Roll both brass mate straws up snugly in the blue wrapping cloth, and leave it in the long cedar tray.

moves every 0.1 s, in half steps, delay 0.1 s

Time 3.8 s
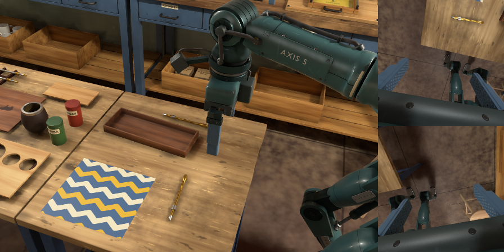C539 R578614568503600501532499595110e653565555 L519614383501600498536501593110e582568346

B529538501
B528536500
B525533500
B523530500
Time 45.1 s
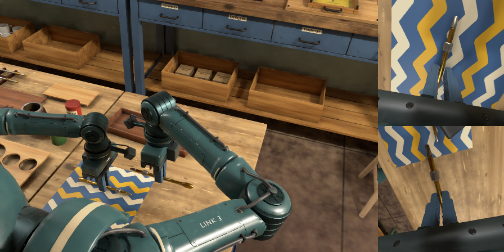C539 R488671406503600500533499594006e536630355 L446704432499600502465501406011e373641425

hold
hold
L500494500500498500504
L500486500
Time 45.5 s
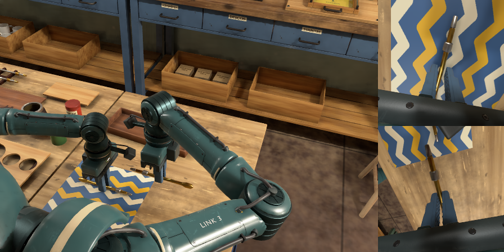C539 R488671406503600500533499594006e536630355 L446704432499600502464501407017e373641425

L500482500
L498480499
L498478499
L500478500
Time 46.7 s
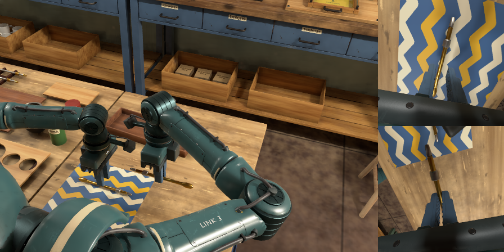C539 R488671406503600500533499594006e536630355 L446697432499600502464501407019e373639426

R496500502 L497496501
R490500505 L496490502500500500505
R485502509 L492486505
R481502512 L492484505
R477504514 L487482506
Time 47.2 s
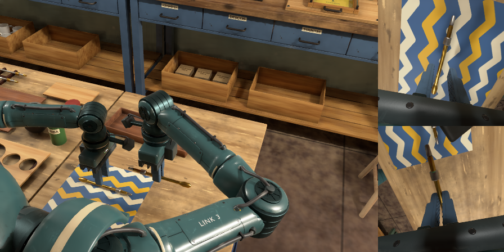C539 R486671407503600500533499594006e535630357 L445696432499600502464502407024e372638427

R473506516 L482482510
R468506520 L474482514
R464508522 L472484515
R461510525 L465486518500500500504
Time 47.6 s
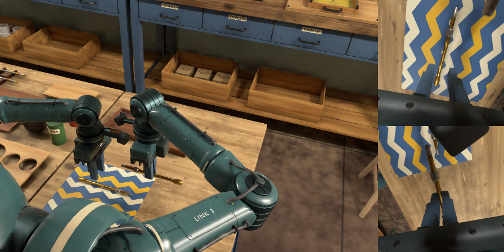C539 R481672411503600500533499595006e531631362 L441692434499600502464502407024e368636427

R458512525 L463488521
R455514526 L458488525
R454516528502498501500 L453490529
R451520528 L449490529
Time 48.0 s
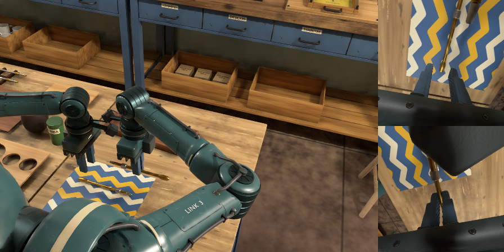C539 R472674416503600500533499595006e524632369 L434689438499600502464502407028e361634428

R451520528 L449492529e453486499
R453522525 L449496529e456486498
R458524525 L451498528500500500504
R460526522 L456498524
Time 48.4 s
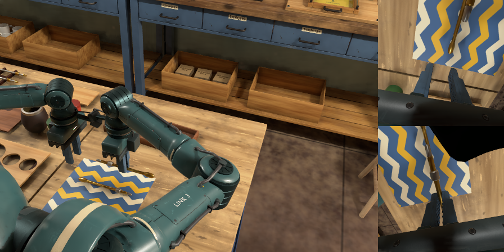C539 R462679422503600500532499595006e516635375 L423688445499600502464502407028e351632428

R461528520 L462498523
R468530517 L477500514499500502497
R473530516
R480530513e477504509
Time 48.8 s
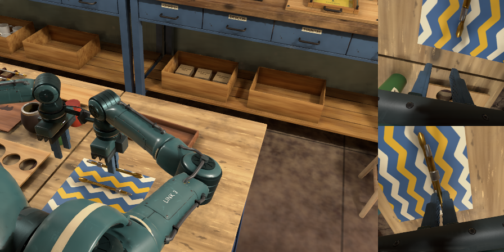C539 R454685426503600500532499595006e508637379 L415687449499600502464501407029e345631427

R481528512
R486526508 L500500500
R490526505
R493524503
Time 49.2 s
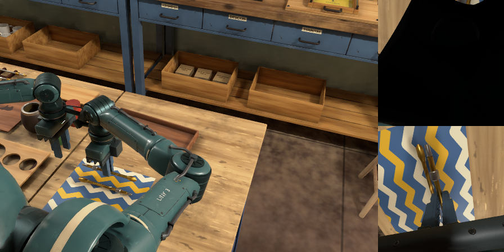C539 R450691429503600500532499595006e504639381 L415687449499600502464501407029e345631427

R496522502
R499514502
R500504500
hold
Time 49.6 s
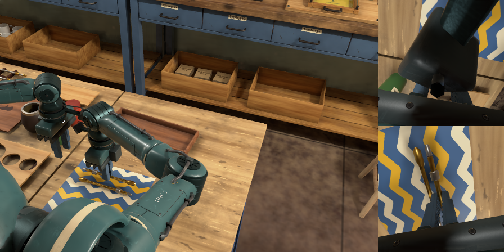C539 R449695429503600501532499595006e502641381 L415687449499600502464501407029e345631427

hold
R500506500
R501510498
R501514498
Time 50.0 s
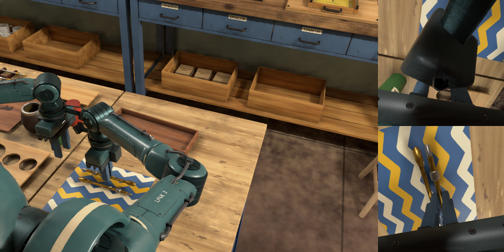C539 R449696429503600501532499595006e502641381 L415687449499600502464501407029e345631427

R500514500
R498514499
R498512499
R500508500
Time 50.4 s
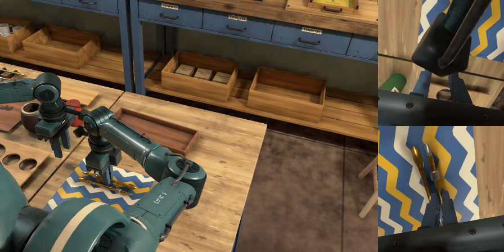C539 R449699429503600500532499595006e502642380 L415687449499600502464501407029e345631427

R502506501
R502504501
R500504500
hold
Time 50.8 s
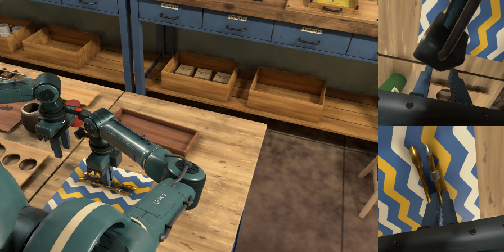C539 R449700429503600501532499595006e502643380 L415687449499600502464501407029e345631427

hold
hold
R500500500500500500514
hold
hold
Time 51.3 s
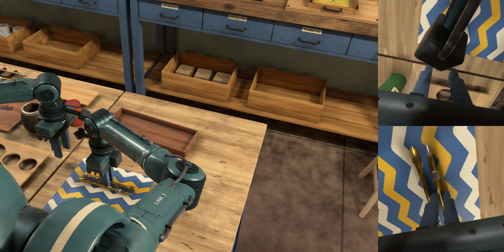C539 R449700429503600501532499595014e502643380 L415687449499600502464501407029e345631427

R500500500500500500491
hold
hold
hold
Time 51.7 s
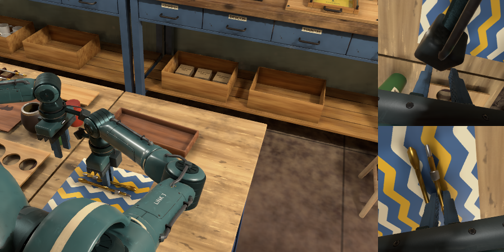C539 R449700429503600501532498595010e502643380 L415687449499600502464501407029e345631427

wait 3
R500500500500500500505
hold
R500496500
R501488498500500500497
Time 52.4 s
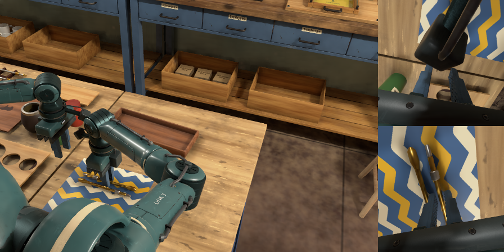C539 R449700429503600501532498595015e502643380 L415687449499600502464501407029e345631427

R500484500
R500482500
R499482502
R501482503
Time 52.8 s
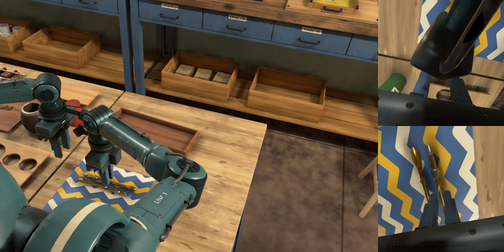C539 R449697429503600501532498595012e502642380 L415687449499600502464501407029e345631427

R500488500
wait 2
R500500500
hold
R502498501500500500505 L502502501
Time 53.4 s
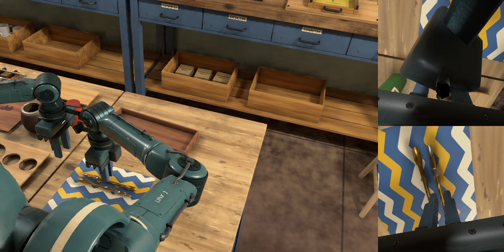C539 R449695429503600501532498595012e502641381 L415687449499600502464501407029e345631427

R505496503 L507504504
R508494505 L510506506500500500504
R513492506 L515508507
R516492505 L517508506500500500497
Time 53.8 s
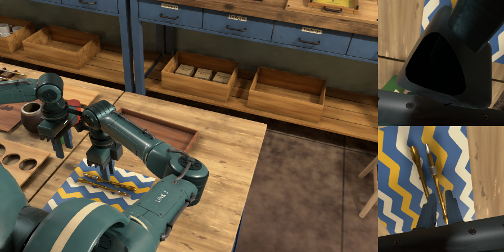C539 R450694430503600501532499595017e503640381 L417688450499600502464501407033e346631427

R519492507 L520508506
R523492508500500500504 L525510506
R527492505 L527512505
R530494505500500500504 L531514503
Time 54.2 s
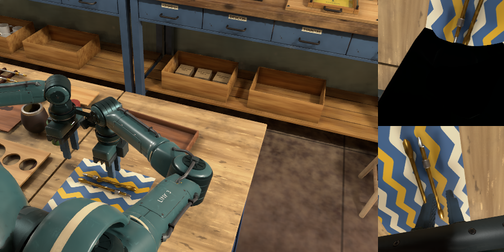C539 R455692431503600501532499595021e505639380 L421690451498600502464501407031e351632427

R529496507 L532514501
R529500507500500500503 L532514501
R527502505 L532516501501500498504
R526504504 L531516500
